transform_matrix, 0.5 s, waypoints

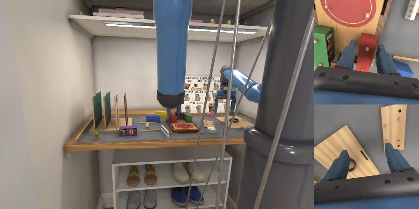R 451 -191 92, -1 0 -100, 37 93 0, 75. L 480 92 64, 2 1 -100, 1 100 1, 44. Base. Camera -384 322 328, 96 -15 -22, -15 -99 2
right matrix: -0.928 0.373 -0.007 0.451 0.373 0.928 -0.002 -0.191 0.006 -0.005 -1.000 0.092; gripper: 0.075
left matrix: -1.000 0.013 0.015 0.480 0.013 1.000 0.005 0.092 -0.015 0.006 -1.000 0.064; gripper: 0.044
base: 0.000 0.000 0.000

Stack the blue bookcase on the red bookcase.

right matrix: -0.928 0.372 -0.006 0.451 0.372 0.928 -0.003 -0.191 0.004 -0.005 -1.000 0.092
left matrix: -0.991 -0.130 0.015 0.488 -0.130 0.992 -0.002 0.104 -0.014 -0.004 -1.000 0.093
